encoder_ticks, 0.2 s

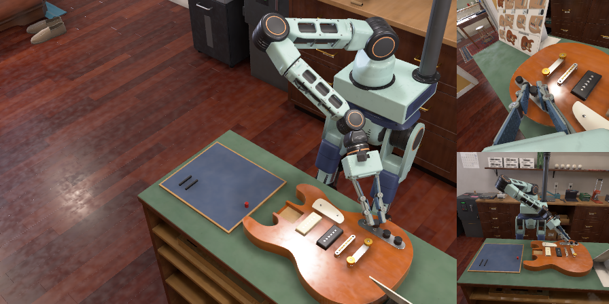R joints 37 73 60 137 8 -35 97, 444 286 930, 46 66 -60, 82 -58 -1, 21. Torso joints 428. Base. Camera 1390 715 2097, -51 -54 -67, -68 73 -7
2474,2873,2728,3611,2143,1647,3156,21,428,0,0,2048

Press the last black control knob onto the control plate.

2475,2874,2728,3612,2142,1646,3156,11,428,0,0,2048
